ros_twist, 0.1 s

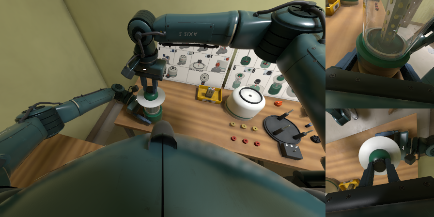R 433 48 209, 0 0 -100, 31 95 0, 28. L 434 47 27, -39 -84 -38, -91 42 0, 91. Base. Head 0 55. Camera 101 0 551, 57 0 -82, 0 -100 0

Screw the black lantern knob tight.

right_twist: {linear: {x: 0.000, y: 0.000, z: 0.000}, angular: {x: 0.01, y: 0.00, z: -0.04}}
right_gripper: {position: 0.018}
left_twist: {linear: {x: 0.000, y: 0.000, z: 0.000}, angular: {x: 0.00, y: 0.00, z: 0.00}}
left_gripper: {position: 0.082}
cmd_vel: {linear: {x: 0.000, y: 0.000}, angular: {z: 0.00}}
head: {pan: 0.00, tilt: 0.00}
